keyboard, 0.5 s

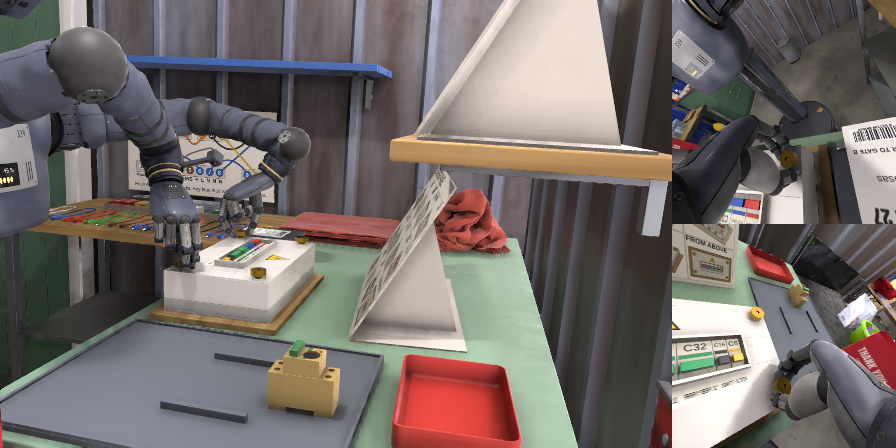R -250 271 981, 1 100 1, 52 0 -86, 17, tips 17 30 124, 24 60 124, 6 65 125, -10 43 56, -23 42 51. L -193 272 1244, -1 100 -1, 98 1 20, 17, tips 20 -30 124, 24 -65 125, 5 -60 124, -10 -43 56, -22 -42 51. Base. Camera 1192, 1 19 98, 100 -5 0

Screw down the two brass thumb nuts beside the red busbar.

R> e1 z15 thumb -3 -14 2 index 1 13 1 middle 1 11 1 ring 0 -1 2 little 0 0 1 L> r1 z15 thumb 1 14 3 index 0 -11 1 middle 0 -11 2 ring 0 1 2 little -1 1 1
